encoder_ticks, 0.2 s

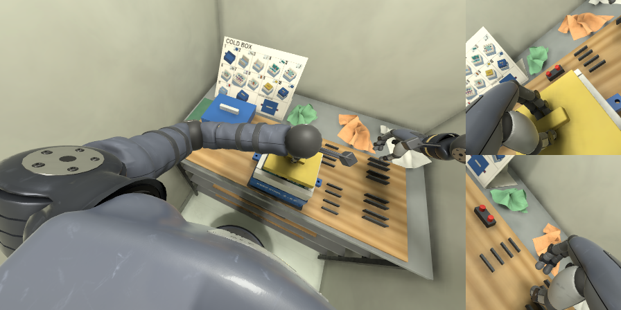R joints 97 58 -116 96 74 -35 28, 595 -289 201, 0 0 -100, 94 35 0, 25, tips 15 27 124, 24 67 125, 7 67 125, -10 40 66, -21 39 59. L joints 49 12 -68 115 19 -107 75, 449 -31 201, -4 -4 -100, -100 -1 4, 19, tips 15 -29 124, 24 -63 125, 6 -63 125, -10 -43 56, -22 -41 51. Torso joints 810. Base. Camera 109 30 684, 44 23 -87, 45 -89 0
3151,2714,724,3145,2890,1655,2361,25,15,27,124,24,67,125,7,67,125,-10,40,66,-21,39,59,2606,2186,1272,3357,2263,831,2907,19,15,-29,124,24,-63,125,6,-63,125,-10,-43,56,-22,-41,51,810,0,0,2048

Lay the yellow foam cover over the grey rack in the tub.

3151,2713,724,3145,2889,1655,2362,25,16,27,124,24,67,125,7,67,125,-10,40,66,-21,39,59,2588,2200,1281,3346,2271,863,2903,4,16,-46,120,23,-53,122,6,-55,122,-10,-43,56,-21,-41,51,810,0,0,2048
